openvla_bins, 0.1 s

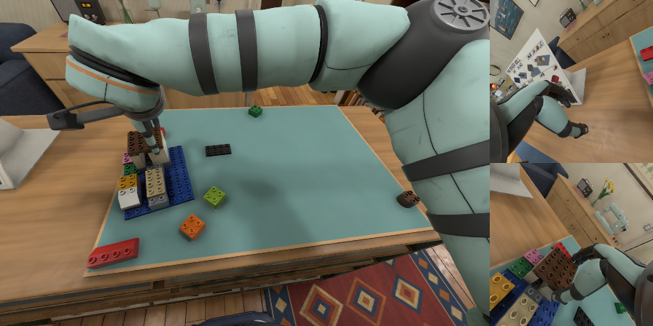R -188 -54 367, -8 63 77, -38 -73 57, 60, tips 13 4 105, 18 76 106, 4 76 105. L -359 3 219, -5 63 77, 74 54 -40, 44, tips 12 -11 104, 18 -67 105, 3 -67 105. Base. Head -9 32. Camera 343, 6 -63 -77

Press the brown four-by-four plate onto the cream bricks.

128 128 128 128 128 128 188 128 122 127 128 132 128 128 130 128 128 128 128 128 128 128 140 128 128 128 128 128 128 128 128 128 128 128 128 128 128
